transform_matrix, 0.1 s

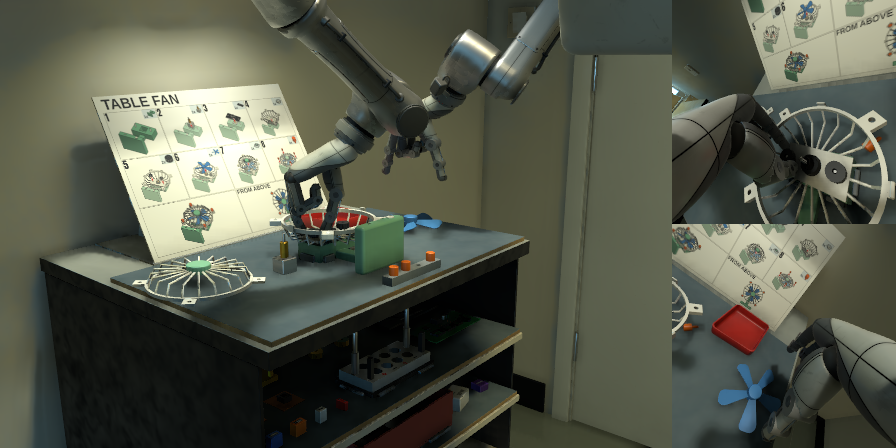R 664 -262 112, 0 0 -100, 99 13 0, 74, tips 9 -10 133, 17 112 134, 6 47 80, -11 43 71. L 624 4 62, 1 1 -100, -63 -77 -1, 9, tips 16 -33 134, 17 -68 136, 7 -49 68, -11 -46 60. Camera -245 675 346, 75 -62 -25, -64 -77 -2
right matrix: -0.129 0.992 -0.001 0.664 0.992 0.129 0.004 -0.262 0.004 0.000 -1.000 0.112; gripper: 0.074; thumb: 0.009 -0.010 0.133; index: 0.017 0.112 0.134; middle: 0.006 0.047 0.080; ring: -0.011 0.043 0.071
left matrix: 0.773 -0.634 0.006 0.624 -0.634 -0.773 0.009 0.004 -0.001 -0.011 -1.000 0.062; gripper: 0.009; thumb: 0.016 -0.033 0.134; index: 0.017 -0.068 0.136; middle: 0.007 -0.049 0.068; ring: -0.011 -0.046 0.060

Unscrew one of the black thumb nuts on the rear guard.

right matrix: -0.129 0.992 -0.001 0.664 0.992 0.129 0.002 -0.261 0.002 0.000 -1.000 0.112; ring: -0.011 0.044 0.071
left matrix: 0.361 -0.933 0.006 0.624 -0.933 -0.361 -0.003 0.004 0.005 -0.005 -1.000 0.065; gripper: 0.010; thumb: 0.016 -0.031 0.134; index: 0.017 -0.068 0.135
